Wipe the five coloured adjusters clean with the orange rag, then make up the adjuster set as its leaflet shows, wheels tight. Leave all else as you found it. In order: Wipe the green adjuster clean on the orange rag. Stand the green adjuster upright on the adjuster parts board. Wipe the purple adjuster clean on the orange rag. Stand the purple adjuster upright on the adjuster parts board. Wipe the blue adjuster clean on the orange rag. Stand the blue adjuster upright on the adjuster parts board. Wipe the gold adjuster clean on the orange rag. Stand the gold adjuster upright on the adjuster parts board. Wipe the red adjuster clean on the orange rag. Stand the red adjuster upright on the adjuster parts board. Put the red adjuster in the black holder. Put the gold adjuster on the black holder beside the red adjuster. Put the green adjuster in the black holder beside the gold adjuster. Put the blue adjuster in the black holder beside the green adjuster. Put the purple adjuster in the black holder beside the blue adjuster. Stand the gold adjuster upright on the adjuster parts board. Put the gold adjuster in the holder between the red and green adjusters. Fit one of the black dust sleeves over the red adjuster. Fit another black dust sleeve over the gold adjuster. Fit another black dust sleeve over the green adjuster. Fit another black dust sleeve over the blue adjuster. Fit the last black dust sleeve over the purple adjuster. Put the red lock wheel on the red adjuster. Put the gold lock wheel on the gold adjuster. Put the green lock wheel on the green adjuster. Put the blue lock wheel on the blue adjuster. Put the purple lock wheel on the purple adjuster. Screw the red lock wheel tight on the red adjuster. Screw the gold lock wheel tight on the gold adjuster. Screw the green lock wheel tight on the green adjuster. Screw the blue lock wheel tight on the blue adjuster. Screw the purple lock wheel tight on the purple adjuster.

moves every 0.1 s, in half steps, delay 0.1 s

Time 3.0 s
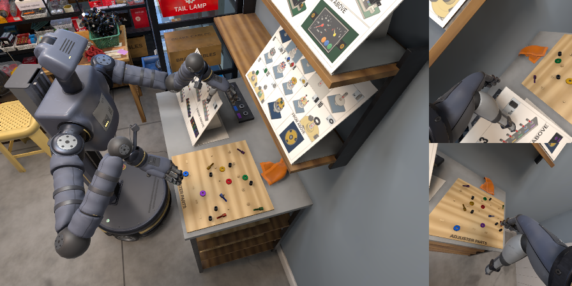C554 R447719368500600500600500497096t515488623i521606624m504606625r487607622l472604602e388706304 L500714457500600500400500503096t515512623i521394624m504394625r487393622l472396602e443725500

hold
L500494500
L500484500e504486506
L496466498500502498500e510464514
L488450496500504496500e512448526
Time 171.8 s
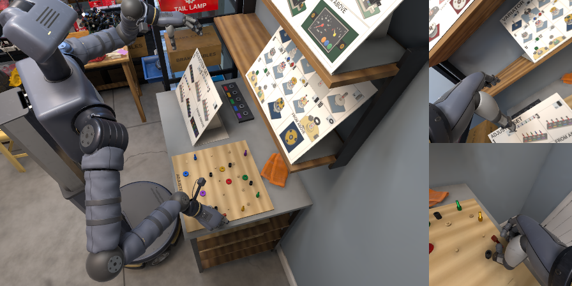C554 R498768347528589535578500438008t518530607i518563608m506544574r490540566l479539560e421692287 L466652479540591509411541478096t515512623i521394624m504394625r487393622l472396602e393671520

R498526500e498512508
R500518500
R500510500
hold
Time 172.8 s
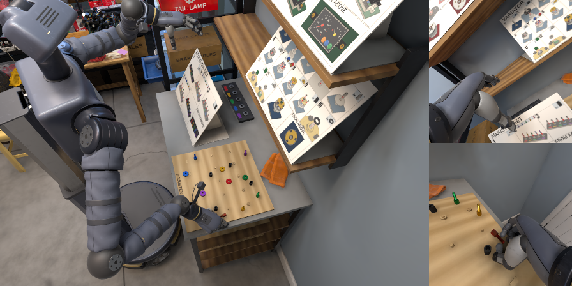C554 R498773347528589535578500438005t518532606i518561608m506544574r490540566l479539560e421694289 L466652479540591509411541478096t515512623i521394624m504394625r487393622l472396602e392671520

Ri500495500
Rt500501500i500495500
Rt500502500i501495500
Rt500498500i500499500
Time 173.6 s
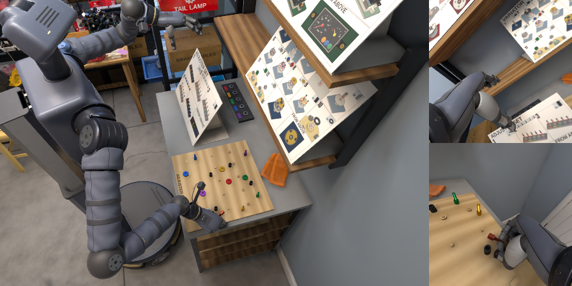C554 R498773347528589535578500438000t518536605i519554607m507544572r490540564l479539558e421694289 L466652479540591509411541478096t515512623i521394624m504394625r487393622l472396602e392671520

R500498500m500500497r500500497l500500497
R500496500m500500497
R502484500t500503499i500496498m500500497r500500497l500500498
R504470502m500500497r499501498l500501498
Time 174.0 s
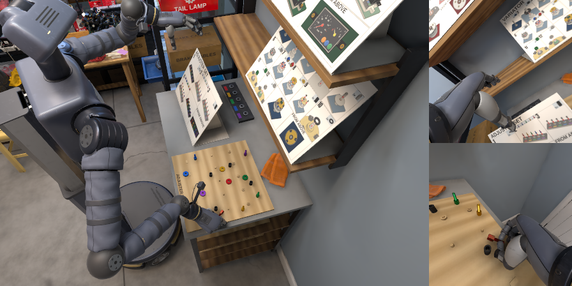C554 R498772347528589535578500438000t517536605i519554608m507544568r491540560l479539555e421693288 L466652479540591509411541478096t515512623i521394624m504394625r487393622l472396602e392671520

R502454506500498500500
R498442506496496502500m500501498r500501499e519462481
R509444515494492502500r500501499l500501499e537462484
R532456534494486502500e562476496
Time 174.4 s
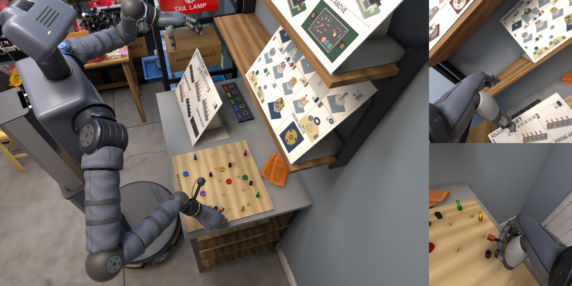C554 R498762348527590534580499439000t517536606i519553608m507545565r490541558l478540553e425687285 L466652479540591509411541478096t515512623i521394624m504394625r487393622l472396602e393671520

R564474556496480502500e589492515
R593492576496474502500e608506531
R609500584496470502500e595534550
R613500585496470502500e578548559
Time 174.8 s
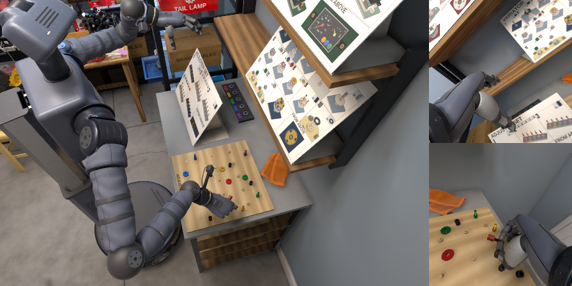C554 R513758361520591535588499453000t517536606i519553608m507545565r490541558l478541553e445689292 L466652479540591509411541478096t515512623i521394624m504394625r487393622l472396602e393671520

R612500587498468502500
R614500587498468502500
R616504589498468502500
R616508591498468500500
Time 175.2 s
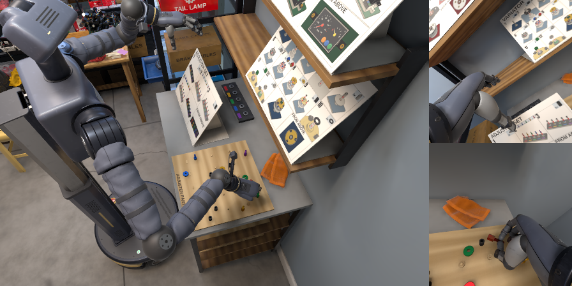C554 R537758379510593536597500474000t517536606i519553608m507545565r490541558l478541553e461698308 L466652479540591509411541478096t515512623i521394624m504394625r487393622l472396602e393671520

R609516585498470500500
R597528578498472500500
R578534563500478500500
R551536543500484498500
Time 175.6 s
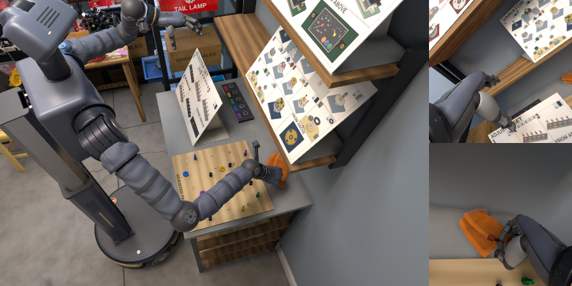C554 R559763396501593536600501495000t517536606i519553608m507545565r490541558l478541553e475702330 L467652479540591509411541478096t515512623i521394624m504394625r487393622l472396602e393671520

R526532524500492498500
R509522511500496498500
R502512504t501503499i501497498r500501499
Rt501502500i501498499m500499501r500501500
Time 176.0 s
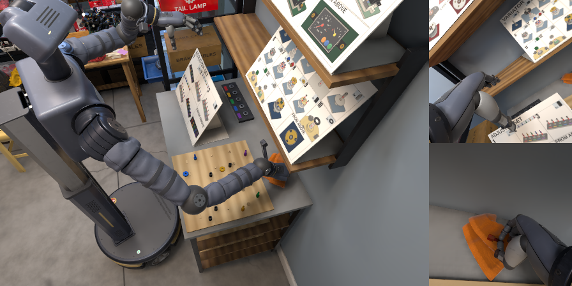C554 R564768401500593536600500501000t517536606i519553608m507545565r490541558l478541552e477703337 L466652479540591509411541478096t515512623i521394624m504394625r487393622l472396602e393671520

Rm500499502r500500501l501500501
Rr500500502l501499502
Rm500500502
R500504500
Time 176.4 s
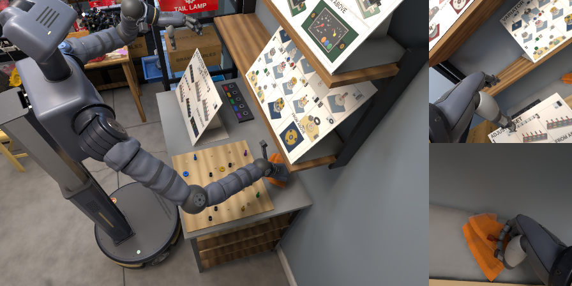C554 R564768401500593536600500501000t518536606i520553608m507544567r490542559l479540554e477704337 L466652479540591509411541478096t515512623i521394624m504394625r487393622l472396602e393671520

R500514500
R500522502
R500524502
R500520500
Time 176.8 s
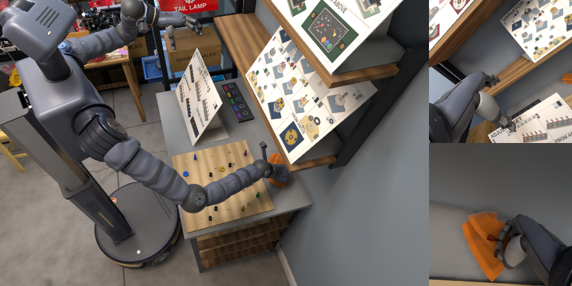C554 R564772401500593536600500501000t518536606i520553608m507544568r490542559l479540554e476705339 L466652479540591509411541478096t515512623i521394624m504394625r487393622l472396602e393671520

R500516500
R508510500
R524508499
R522508499498502500500
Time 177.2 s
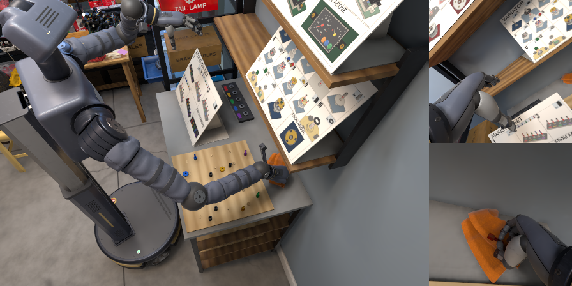C554 R565774401500593536600499501000t518536606i520553608m507544568r490542559l479540554e477705343 L466652479540591509411541478096t515512623i521394624m504394625r487393622l472396602e393671520

R494508500498506502500t500503499i500497499r500500501
R468508498500508502500e484510471
R454508499500508500500t499503499i500496498m500500499r500500499l500500499e478512463
R468508500500508500500t499504499m500500498l500501499e483512479
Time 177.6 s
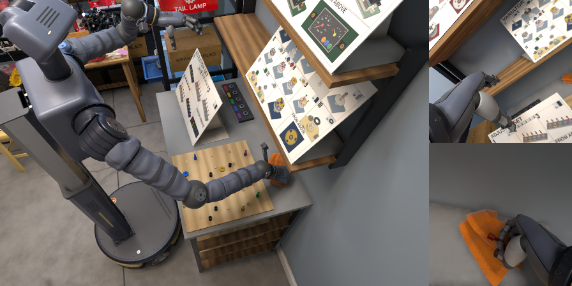C554 R564774401501593536600500497000t518536606i519553608m507544568r490542560l479540554e475706339 L466652479540591509411541478096t515512623i521394624m504394625r487393622l472396602e393671520

R502508498498508502500r499500498l500501498
R530508498498508502500m500500498
R544508495498508500500r500501499
R528508496500508500500
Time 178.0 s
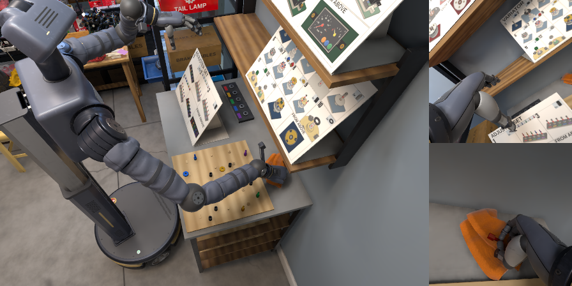C554 R565774401503593536600500491000t518536606i519553608m507544565r490542558l478541553e477706343 L466652479540591509411541478096t515512623i521394624m504394625r487393622l472396602e393671520

R494508498500508500500
R466508502500508500500
R454508505498508502500
R466508502498510502500
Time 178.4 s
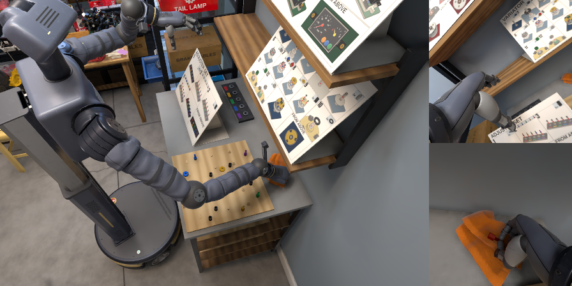C554 R564774401506593536599499486000t518537606i519554608m507544565r490543558l478541552e474708340 L466652479540591509411541478096t515512623i521394624m504394625r487393622l472396602e393671520

R502508498500510500500
R530508494500508500500
R541508489498508502500
R528508492498508502500
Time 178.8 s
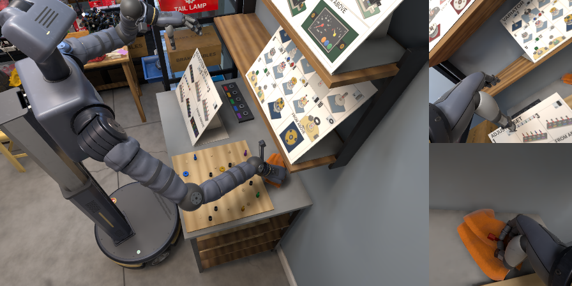C554 R565774401508593535598500479000t518537606i519554608m507544565r490543558l478541552e475708344 L466652479540591509411541478096t515512623i521394624m504394625r487393622l472396602e393671520

R494508500500508500500
R468506506500508500500
R456506509500508500500
R470506506498508500500
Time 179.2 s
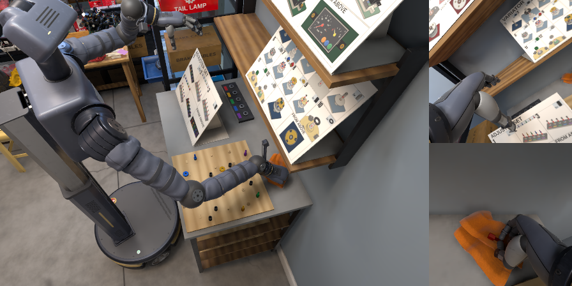C554 R564774401510593535597500474000t518537606i519554608m507544565r490543558l478541552e472710342 L466652479540591509411541478096t515512623i521394624m504394625r487393622l472396602e393671520

R502508498498508502500
R522508495500508502500
hold
hold
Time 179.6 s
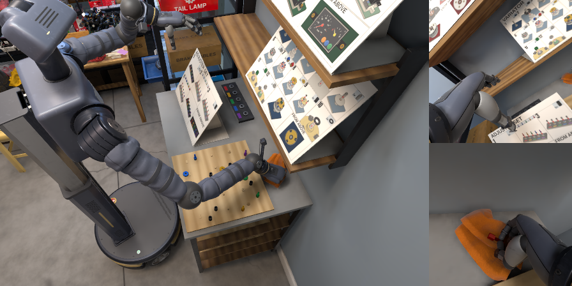C554 R564774401511593534595500469000t518537606i519554608m507544565r490543558l478541552e473710345 L466652479540591509411541478096t515512623i521394624m504394625r487393622l472396602e393671520

hold
hold
R517506491
R529506486
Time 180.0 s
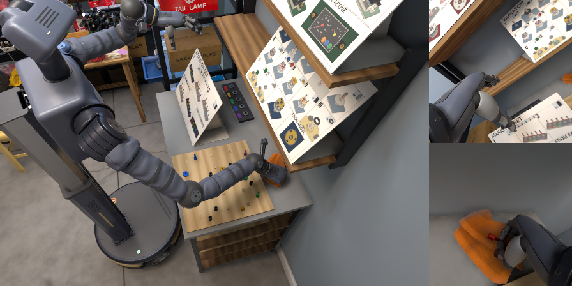C554 R564774401511593535595500469000t518537606i519554608m507544565r490543558l478541552e473710345 L466652479540591509411541478096t515512623i521394624m504394625r487393622l472396602e393671520

R510506493498504500500
R476508505498508500500
R459508513500508500500e481514485
R461506514500508502500
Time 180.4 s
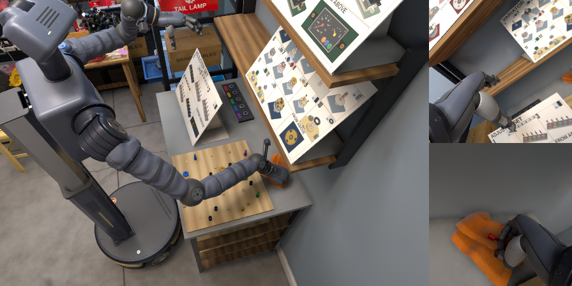C554 R565774401513593534594500465000t518537606i519554608m507544565r490543558l478541552e472711345 L467652479540591509411541478096t515512623i521394624m504394625r487393622l472396602e393671520

R488506503500510502500
R520508493500510502500
R539508486498508500500
R537506484498508500500
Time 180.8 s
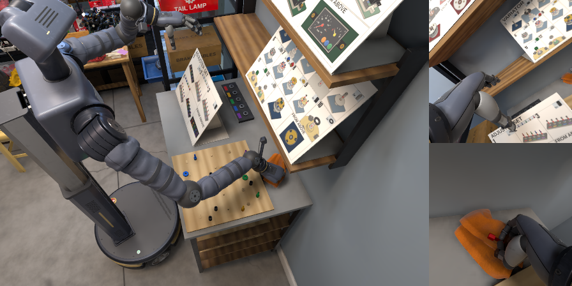C554 R564774401515593533591500459000t518537606i519554608m507544565r490543558l478541552e473711347 L466652479540591509411541478096t515512623i521394624m504394625r487393622l472396602e393671520

R508506494500510500500
R478506507500510500500
R461506518500510500500
R461506518500510502500
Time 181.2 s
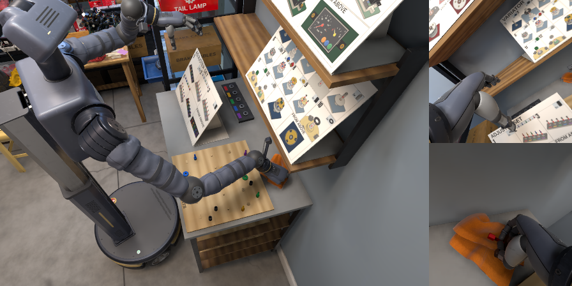C554 R565774401517593532589500454000t518537606i519554608m507544565r490543558l478541552e472712348 L466652479540591509411541478096t515512623i521394624m504394625r487393622l472396602e393671520

R488508505498510502500
R517506489498508500500
R535506478500508500500
R535508476500510502500
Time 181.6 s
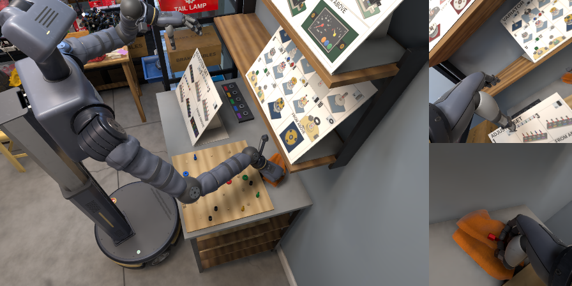C554 R564774401519593531585500448000t518537606i519554608m507544565r490543558l478541552e472712351 L466652479540591509411541478096t515512623i521394624m504394625r487393622l472396602e393671520

R508506492500510502500
R479506511498508500500
R463508522498508500500
R465508524500510500500e488512505
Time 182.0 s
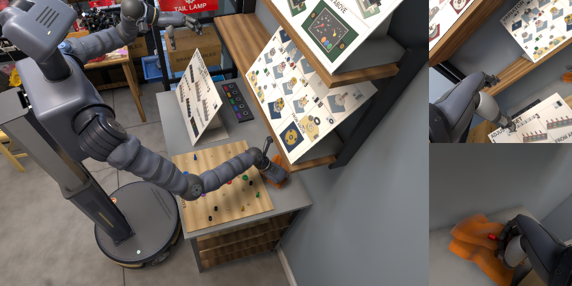C554 R565774401521593529582500443000t518537606i519554608m507544565r490543558l478541552e471713352 L466652479540591509411541478096t515512623i521394624m504394625r487393622l472396602e393671520

R490508507500510500500
R517508487500510502500
R533508476500508502500
R530508474498508502500
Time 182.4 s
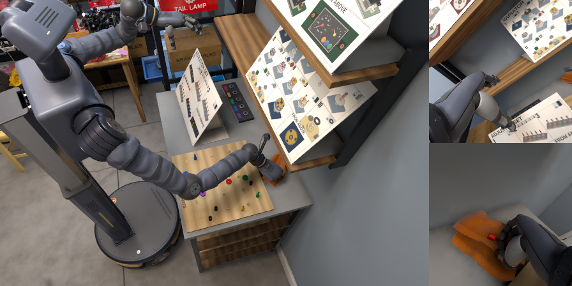C554 R565774401523593528578500437000t518537606i519554608m507544565r490543558l478541552e472712354 L466652479540591509411541478096t515512623i521394624m504394625r487393622l472396602e393671520

R507506490498510500500
R481508511500510500500
R468506528500510500500
R468506528498510500500
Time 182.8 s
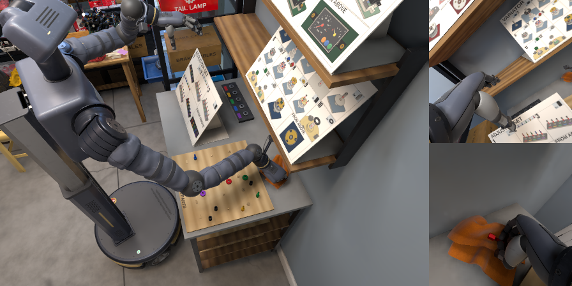C554 R565774401525593527574500432000t518537606i519554608m507544565r490543558l478541552e472713356 L466652479540591509411541478096t515512623i521394624m504394625r487393622l472396602e393671520

R491508511500508502500
R513508487500508502500
R515508485
R507508492
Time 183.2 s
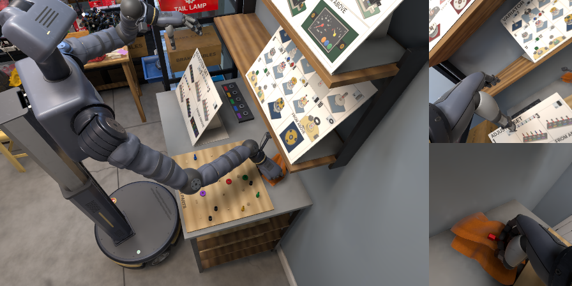C554 R564774402526593525569500428000t518537606i519554608m507544565r490543558l478541552e472713359 L466652479540591509411541478096t515512623i521394624m504394625r487393622l472396602e393671520

R502506494
hold
hold
R513508483
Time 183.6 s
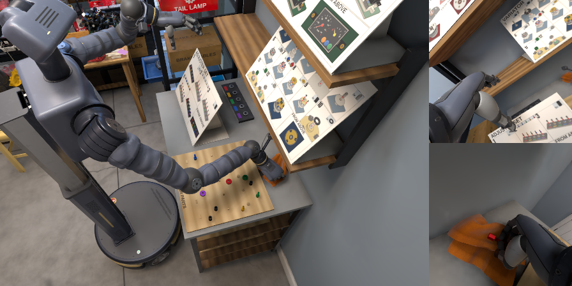C554 R565774401526593525569500428000t518537606i519554608m507544565r490543558l478541552e472713359 L466652479540591509411541478096t515512623i521394624m504394625r487393622l472396602e393671520

R523508475
R507508490500504500500
R485508513500506500500
R470508530498506500500
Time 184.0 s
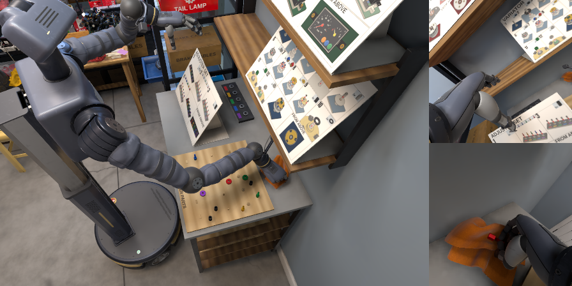C554 R567774399527593525568500427000t518537606i519554608m507544565r490543558l478541552e472713359 L466652479540591509411541478096t515512623i521394624m504394625r487393622l472396602e393671520

R470508532498506500500
R491508511500506502500
R513508483500506502500
R526508466500506502500
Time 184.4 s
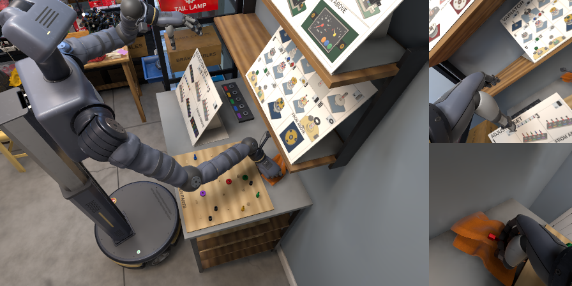C554 R563774403527593524565500424000t518537606i519554608m507544565r490543558l478541552e472713362 L466652479540591509411541478096t515512623i521394624m504394625r487393622l472396602e393671520

R526508466500506500500
R505506488500508500500e506494502
R485506513498508500500e498500508
R474506530498506500500
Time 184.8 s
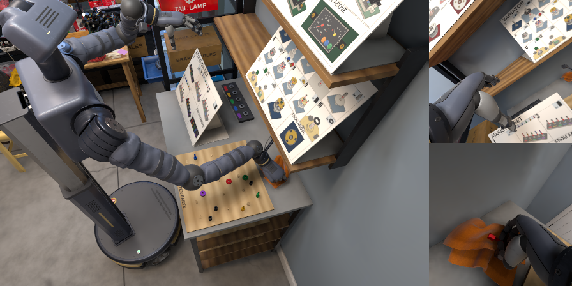C554 R566774399529593522561500421000t518537606i519554608m507544565r490543558l478541552e473712362 L466652479540591509411541478096t515512623i521394624m504394625r487393622l472396602e393671520

R474506534500506502500
R491508511500506502500
R513506481500506500500
R524506464500506500500
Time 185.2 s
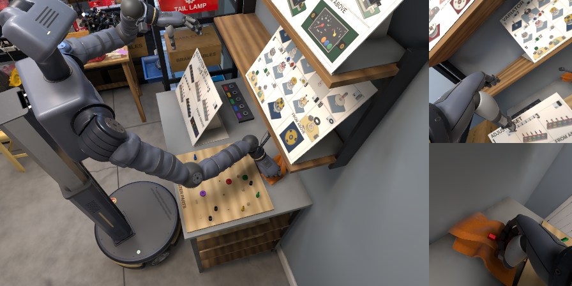C554 R563774403529593521558500419000t517537606i519554608m507544565r490543558l478541552e473712364 L466652479540591509411541478096t515512623i521394624m504394625r487393622l472396602e393671520

R524506464500506502500
R507506488500508502500
R487506515498508500500
R476506534498506500500
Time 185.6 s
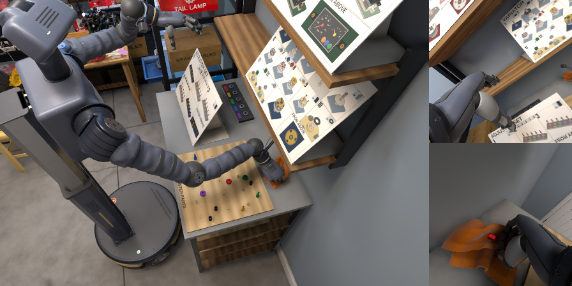C554 R566774399530593520554500416000t517537606i519554608m507544565r490543558l478541552e474711366 L466652479540591509411541478096t515512623i521394624m504394625r487393622l472396602e393671520

R476506536500506500500
R493506508500506500500
R509508483500506500500
R513508479
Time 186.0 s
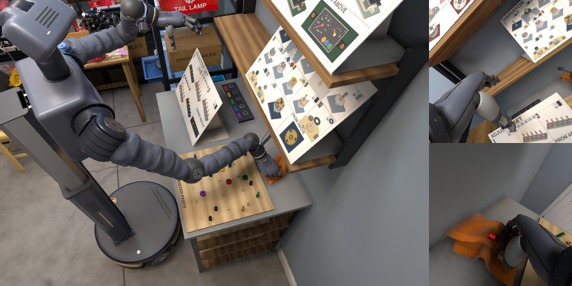C554 R564774403531593518551500414000t517537606i519554608m507544565r490543558l478541552e473711368 L466652479540591509411541478096t515512623i521394624m504394625r487393622l472396602e393671520

hold
R502506492
R500506494
hold
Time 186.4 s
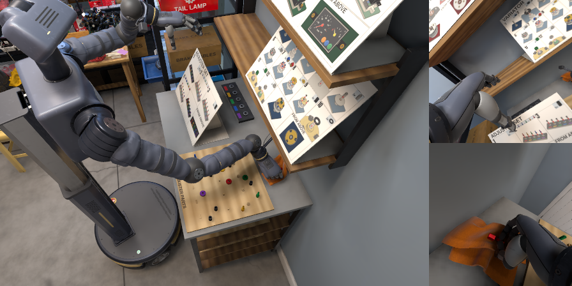C554 R565774401532593518550500413000t517537606i519554608m507544565r490543558l478541552e473711368 L466652479540591509411541478096t515512623i521394624m504394625r487393622l472396602e393671520

hold
R500504496
R500498496
R498484498500498502500
R496470500500492502500
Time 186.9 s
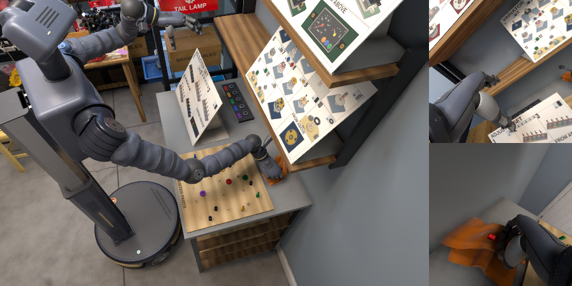C554 R565773401531593518550500414000t517537606i519554608m507544565r490543558l478541552e473712367 L466652479540591509411541478096t515512623i521394624m504394625r487393622l472396602e393671520

R488454503500480500500
R476448505498466500500e492508428
R467456510498448502500
R457468517498434502500
